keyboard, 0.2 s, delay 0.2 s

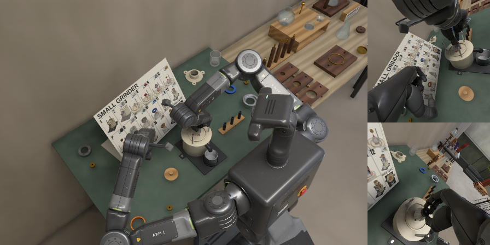R 47 1108 756, 0 100 0, 66 0 75, 11, tips 7 34 122, 24 65 126, 5 56 123, -10 43 56, -22 42 51. L -135 1075 631, 0 100 0, -8 0 -100, 30, tips 16 -16 107, 16 -78 108, 6 -44 74, -10 -40 66, -21 -39 60. Base. Camera 2078, -1 82 57, 100 1 0

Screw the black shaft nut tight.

R> d18 r14 w18 q3 z17 thumb 4 -9 1 index 0 5 0 middle 1 11 2 ring 0 -1 2 L> a1 f1 w1
